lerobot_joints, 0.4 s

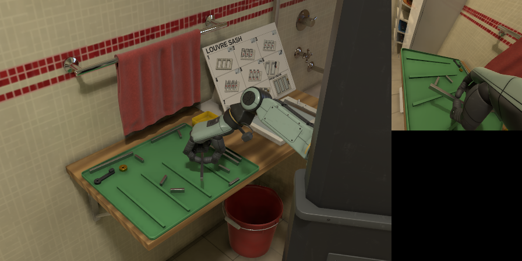R joints -44 -9 106 34 -68 -53, 283 366 64, -1 11 -99, -3 99 11, 0, tips 22 45 128, 25 67 130, 8 54 76, -13 52 67. Torso joints 760. Base. Camera -695 205 832, 82 15 -55, 18 -98 0
{"j1.pos": -43.8, "j2.pos": -9.1, "j3.pos": 105.5, "j4.pos": 33.7, "j5.pos": -68.0, "j6.pos": -53.0, "grip.pos": 0, "thumb_x.pos": 22.4, "thumb_y.pos": 45.1, "thumb_z.pos": 128.3, "index_x.pos": 24.9, "index_y.pos": 67.4, "index_z.pos": 130.4, "middle_x.pos": 8.2, "middle_y.pos": 53.7, "middle_z.pos": 75.8, "ring_x.pos": -13.5, "ring_y.pos": 51.6, "ring_z.pos": 67.2, "t1.pos": 760.3, "forward.pos": 0.0, "left.pos": 0.0, "turn_left.pos": 0.0}

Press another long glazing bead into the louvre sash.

{"j1.pos": -37.7, "j2.pos": -11.8, "j3.pos": 107.8, "j4.pos": 27.6, "j5.pos": -61.6, "j6.pos": -42.4, "grip.pos": 0, "thumb_x.pos": 23.1, "thumb_y.pos": 49.0, "thumb_z.pos": 126.2, "index_x.pos": 25.6, "index_y.pos": 63.8, "index_z.pos": 128.3, "middle_x.pos": 8.2, "middle_y.pos": 52.9, "middle_z.pos": 76.4, "ring_x.pos": -13.4, "ring_y.pos": 50.8, "ring_z.pos": 67.8, "t1.pos": 760.3, "forward.pos": 0.0, "left.pos": 0.0, "turn_left.pos": 0.0}
